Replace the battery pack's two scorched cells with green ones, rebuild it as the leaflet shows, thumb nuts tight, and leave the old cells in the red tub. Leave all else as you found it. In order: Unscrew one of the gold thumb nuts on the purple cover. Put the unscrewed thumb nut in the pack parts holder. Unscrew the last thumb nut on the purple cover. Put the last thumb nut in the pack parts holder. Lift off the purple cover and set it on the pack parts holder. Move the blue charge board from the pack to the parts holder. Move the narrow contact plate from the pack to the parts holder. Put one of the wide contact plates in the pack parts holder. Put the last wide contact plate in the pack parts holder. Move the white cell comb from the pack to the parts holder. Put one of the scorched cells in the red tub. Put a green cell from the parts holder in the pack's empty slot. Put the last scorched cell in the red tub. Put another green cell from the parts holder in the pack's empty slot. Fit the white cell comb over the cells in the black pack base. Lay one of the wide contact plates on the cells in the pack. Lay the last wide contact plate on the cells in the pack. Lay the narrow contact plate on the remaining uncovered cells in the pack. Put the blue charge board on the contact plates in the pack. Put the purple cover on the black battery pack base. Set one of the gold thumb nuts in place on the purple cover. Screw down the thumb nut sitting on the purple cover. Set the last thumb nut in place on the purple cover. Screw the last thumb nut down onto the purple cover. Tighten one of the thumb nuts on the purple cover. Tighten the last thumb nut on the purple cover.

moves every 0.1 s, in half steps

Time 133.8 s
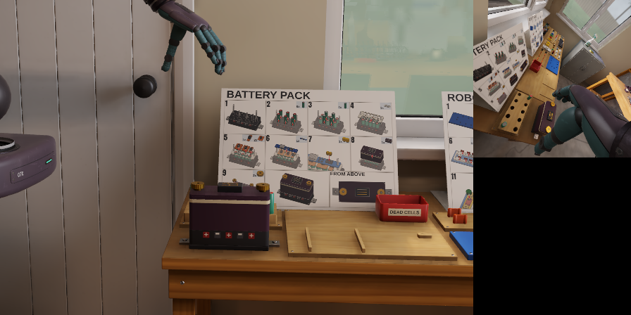C513 R475534627500600500598500480096t515488623i521606624m504606625r487607622l472604602e365460606

R497498499
B505502500
B516507500
B531514500
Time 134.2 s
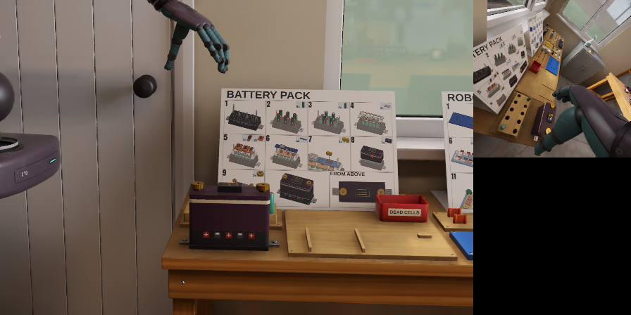C513 R478533628500600500598500480096t515488623i521606624m504606625r487607622l472604602e367460607

R508504499 B542520500
B548523500
B546521500
B537517500
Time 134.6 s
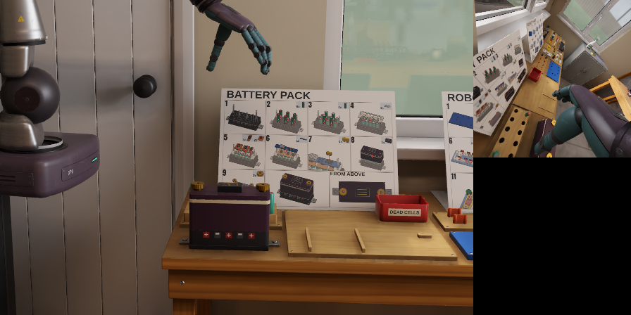C513 R501534633500600500598500480096t515488623i521606624m504606625r487607622l472604602e387460611

B522510500
hold
hold
hold
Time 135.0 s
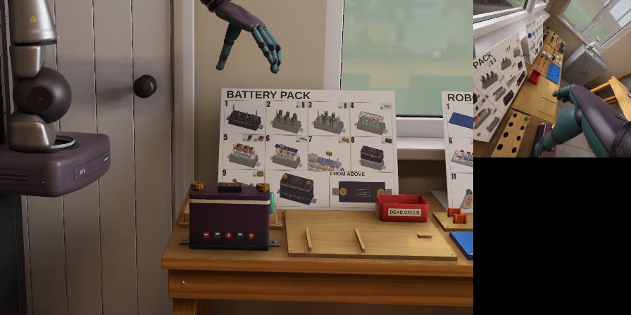C513 R503533634500600500598500480096t515488623i521606624m504606625r487607622l472604602e393460613

hold
hold
hold
hold
hold
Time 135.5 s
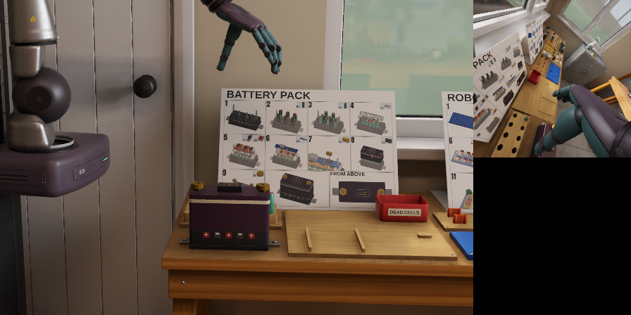C513 R504534634500600500598500480096t515488623i521606624m504606625r487607622l472604602e393460613

Ri499500500m500496500
Ri497500500m500476497r500484501l500495502
Ri496500500m501450480r500456492l502471507
Ri495500500m502446456r502439465l506443491
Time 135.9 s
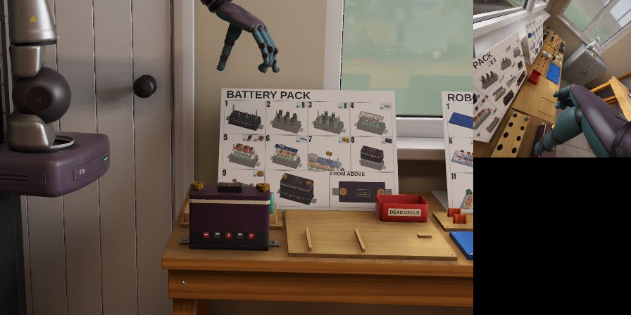C513 R504534634500600500598500480082t515488623i518605624m505565613r487572618l473584609e393460613

Rm502468457r503454448l507443463
Rm501489475l504469455
Rr501497482l500493469
Rm500499495l500500490
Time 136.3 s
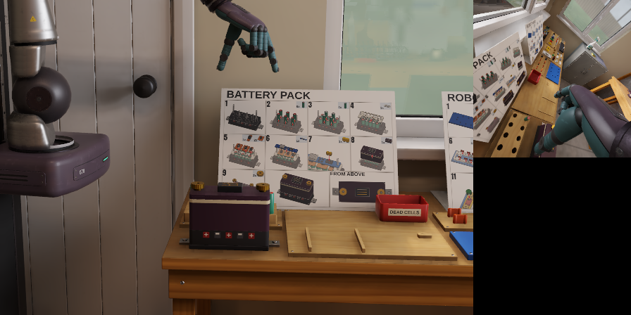C513 R504534634500600500598500479072t515488623i515605624m506544578r490539570l478538563e393460613

Rr500501496l501501495
Rr500501496
Rl500500499
Rl500500499
R496502495500498500500t500507502i500488502l501500500
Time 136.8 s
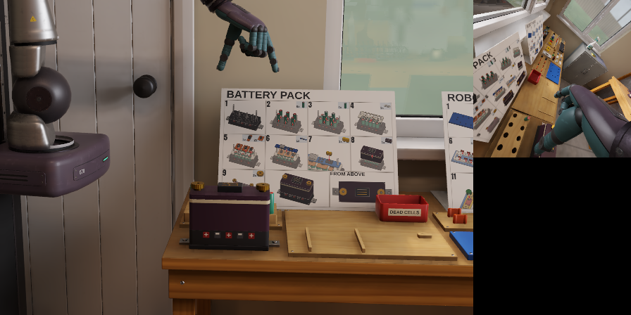C513 R504534634500600500598500480072t515488623i515605624m506544574r490540566l479539560e393460613

R489510483500486500500t500512502i500483502l501500500
R482520468500474500500t500511501i500485501
R474526454500464500500t500510500i500489500
R470530449500458500500t500509500i500489500
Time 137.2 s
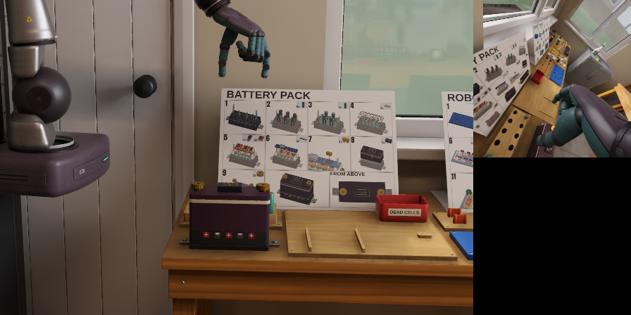C513 R501537630499600500600501492049t515501625i515587626m506544574r490540566l479539560e390461612

R469530446502456499500t500510500i500489500
R469532446502454499500t500510500i500496500
R469532446500454500500t500509500i500496500
R469534446499454498500t500503500i500499500
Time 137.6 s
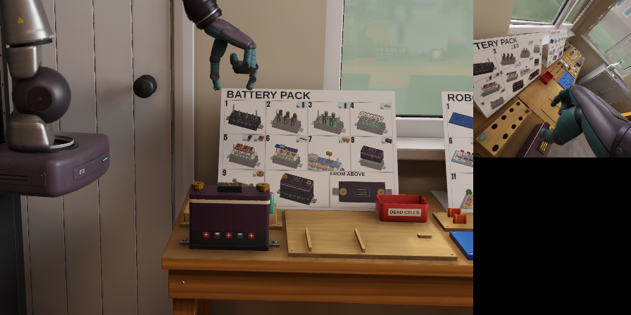C513 R497541622499600500599501515034t515512625i515578626m506544574r490540566l479539560e387461611

R469534446499454498500t501513498i502481496m500500499r500500499l500500499
R467534446500454500500t500503500i500499500m500500501r499500500l499500500
R468532448500454500500t500508499i500495499m500500501
R469532447500454500500t499498500i499508501
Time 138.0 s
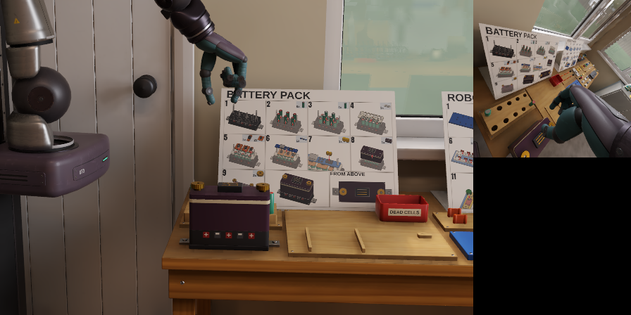C513 R491548612499600500590501544022t516520624i516570625m506544574r490540566l478539560e388461611

R469534447500454500500l501500500
R469534446500454500500r501500500l501500500
R469534446500454500500
R469532447499454498500
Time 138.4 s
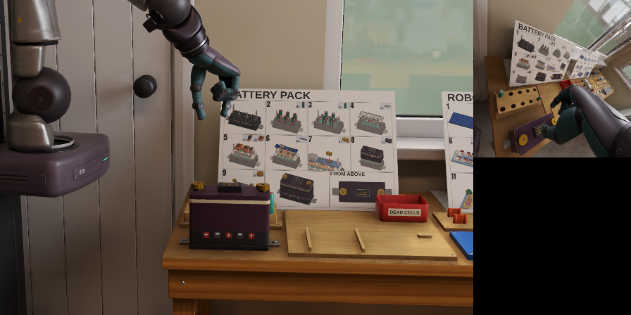C513 R485554603500600500575500566025t515519624i515575625m506544575r490540566l479539560e397460613

R474528454499460498500
R478522464500468500500
R485514478500480500500
R491506488
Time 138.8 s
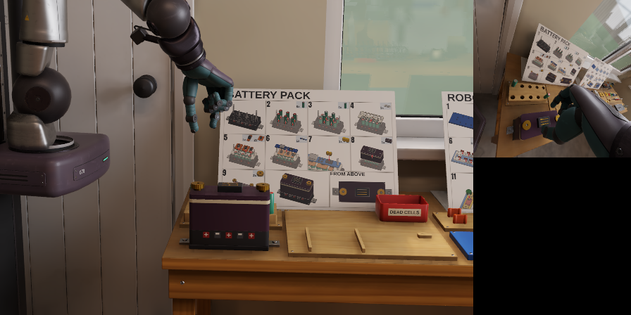C513 R482558596500600500560500580025t515519624i515575625m506544575r490540566l479539560e407460614

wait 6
R497498499
hold
hold
R497500499
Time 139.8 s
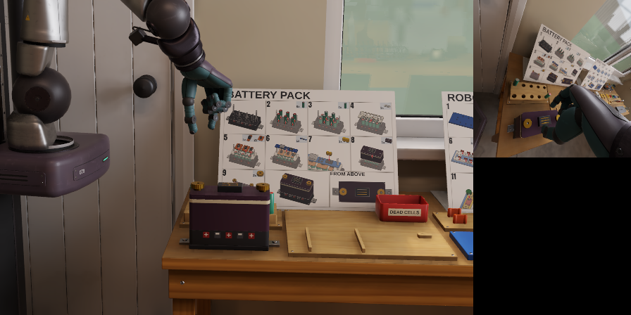C513 R481558596500600500559500581025t515519624i515575625m506544575r490540566l479539560e407460614

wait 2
R497506499
R497518499e505518502
R498538501e507536502
R500554500e507550502
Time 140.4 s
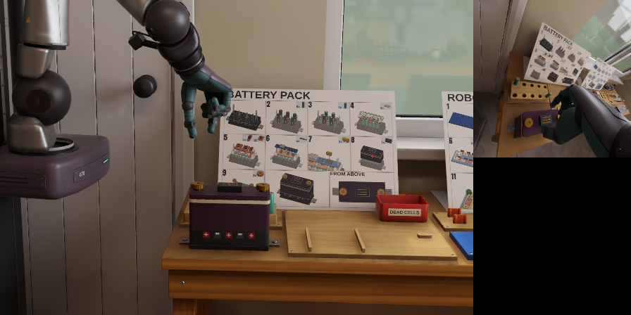C513 R481562596500600500559500581025t515519624i515575625m506544575r490540566l479539560e408463615

R500558500e506554500
R499556498e504554500
R497546499e496552500
R497530499e491542499
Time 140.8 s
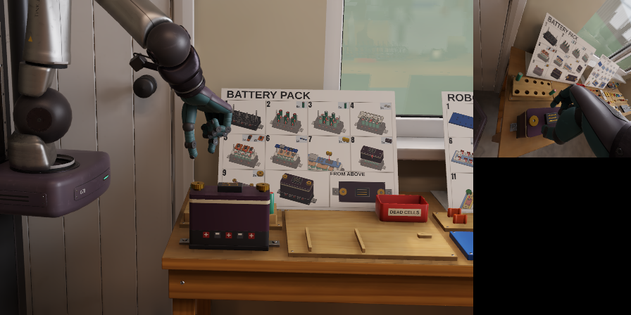C513 R481570596500600500559500581025t515519624i515575625m506544575r490540566l479539560e409472615

Re491524499
hold
hold
hold
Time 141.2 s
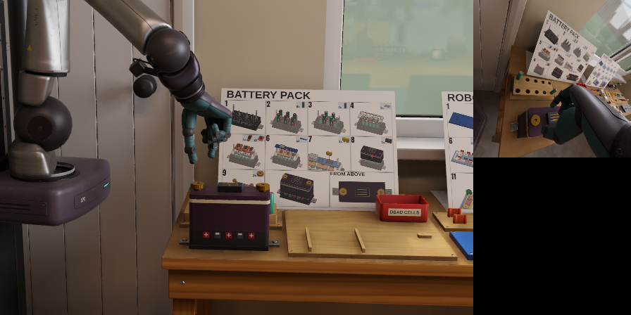C513 R481573595500600500559500581025t515519624i515575625m506544575r490540566l479539560e408475615

R494516500500504500500
R487534501501510502500
R485554501501512502500
R487562501500510500500
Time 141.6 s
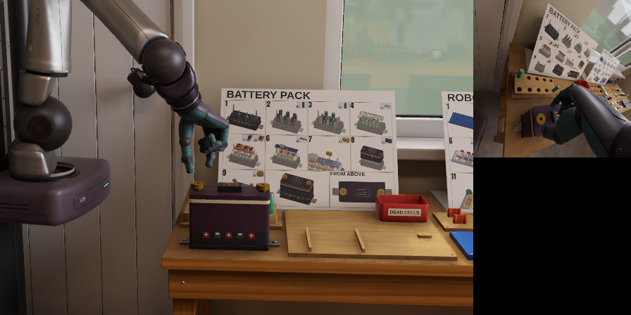C513 R480579596499600500563500578025t515519624i515575625m506544575r490540566l479539560e409475615

R491560499500506500500
R495548498
R497530499
hold
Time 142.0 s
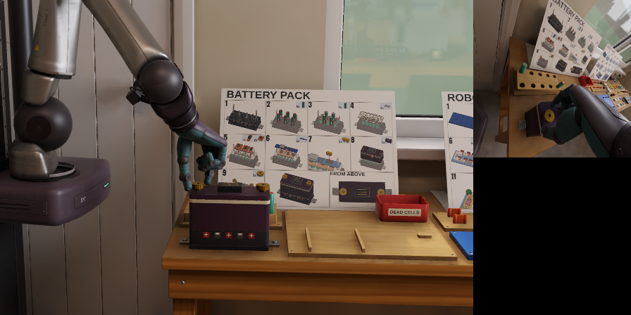C513 R479587596499600500564500577025t515519624i515575625m506544575r490540566l479539560e416476615

R498504501
hold
hold
Rt500505500i500496500
hold
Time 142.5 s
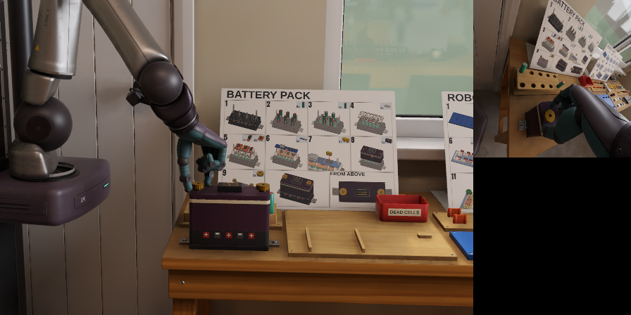C513 R479587596499600500564500577022t515521624i515573625m506544575r490540566l479539560e416476615

Ri500496500
Rt500504500i500496500
Ri500496500
Rt500503500i500496500
Rt500503500i500496500
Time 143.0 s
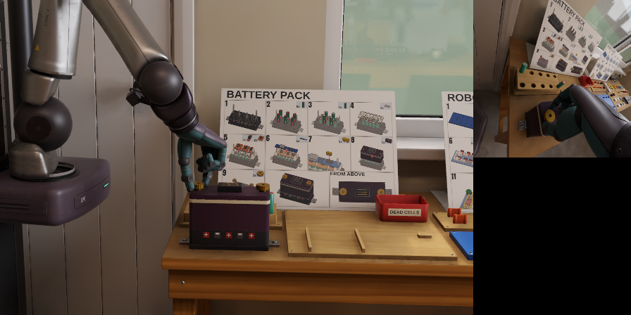C513 R479587596499600500564500577015t515526624i516568625m506544574r490540566l479539560e416476615

Rt500504500i500496500
Rt500499500i500496500
Ri500496500
Rt500505499i500497499m500500499
Rt501512497i501491497m500500497r500500497l500501498
Rt501511498l501500497
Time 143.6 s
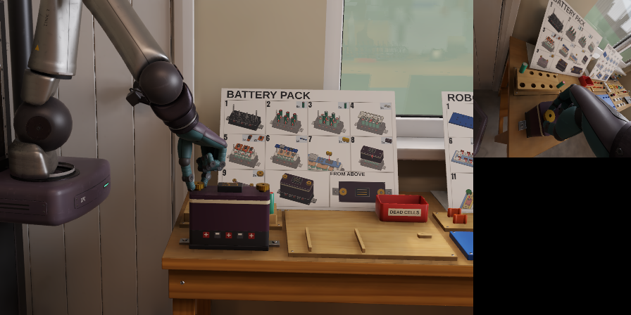C513 R479587596499600500564500577011t515528624i516563625m506544573r490540564l479539558e416476615

Rm500500497r500500497l501500497
R499498498499496498500m500500497r500500497l501500497
R499498498499474498500t501510498i501491498m500500497
R499498498500448500500m500500497r500500497l500500498
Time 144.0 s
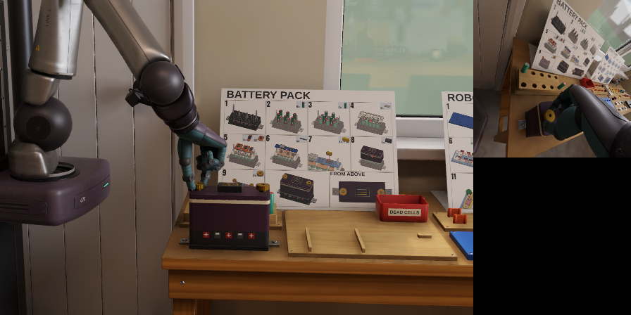C513 R479587596500600500558500582010t515529624i515564625m506544569r491540561l479539555e417476615

R499500498500430500500t501511497i501489497m500500497r499500497l500500498
R500500500500422500500t500511497i502488496m500500497l500500498
R497500499502420499500t499512497i502487496m500500497r500501498l500501498
R497500499501420502500t498514496i502486495m500500497r500501498
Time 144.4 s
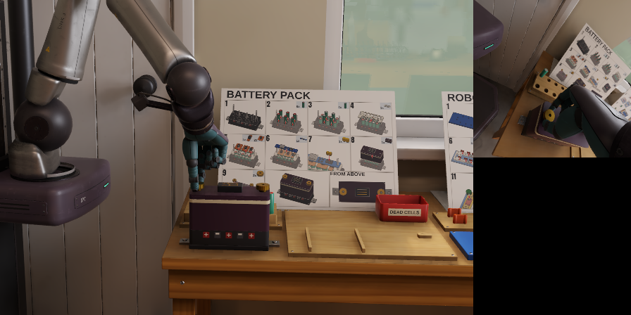C513 R479587596500600500516500599010t517529624i515563625m506544565r490540558l479540552e428479614

R497500499501420502500t498516496i502484495l500501499e554522501
R497500499500424500500t499517495i503483494m500501498r500501499l500501499
R499498498500446500500
Ri503482494r500501499l500501499
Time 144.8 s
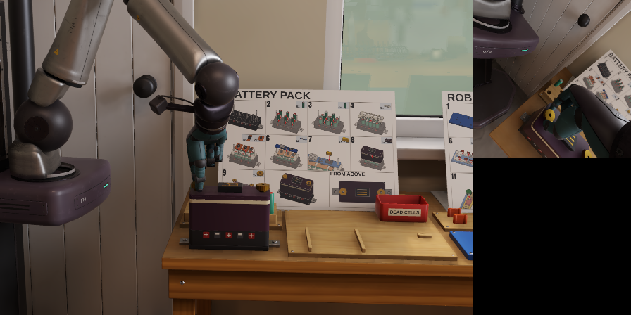C513 R479587596500600500476500597009t516530624i515564625m506545563r490541557l478541551e436482614

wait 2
Rt499512496i502487496r500501500
R497500499t500504499i501496499
Rt500499500i500501500r500499500
Rt500497500i500503500r500499500
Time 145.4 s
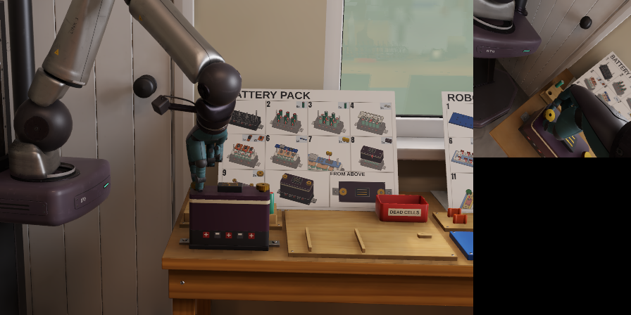C513 R479587596500600500474500597012t516529624i515566625m506545563r490542556l478542551e436483614

Rt500495500i500504500
Rt499486500i500513500m500499505r500500503l500498504
Rt499489500i500511500m500499506r500499504l500499503
Ri500507500m500500506r500499507l501498506
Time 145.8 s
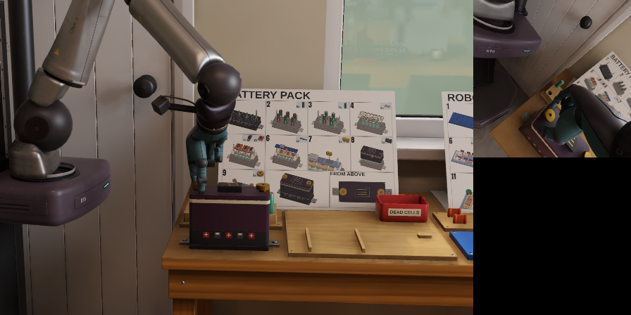C513 R479587596500600500475500597029t515517624i515577625m506544568r491541560l478540554e436483614

Rm500500506l500500503
R498498501m500499505r500500504l500500503
Rl500500502
R497498499m500500502r500500502l501499503
hold
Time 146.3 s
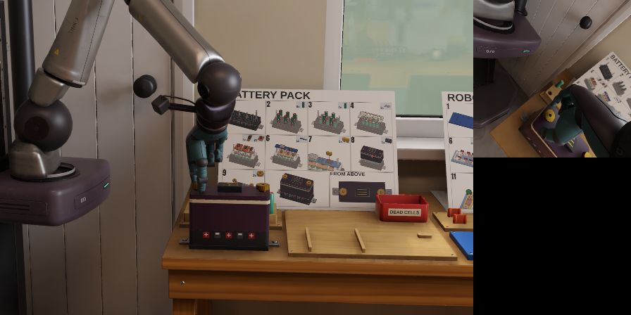C513 R479587596500600500475500597030t515516624i515578625m506543573r491540565l478540558e436483614

R497498497
R496498495
R497498493
R498498490
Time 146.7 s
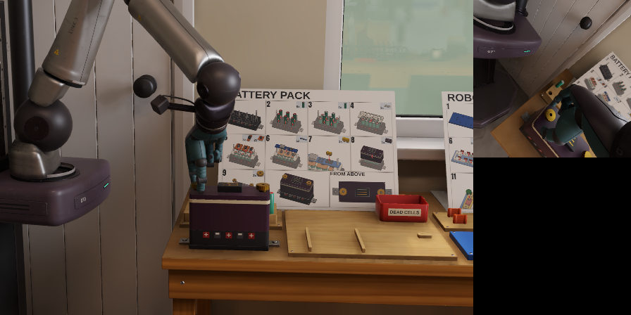C513 R479587595500600500474500597030t515516624i515578625m506544574r491540566l479539560e436483614

R501498487
R499498481
R488498464
R480500448
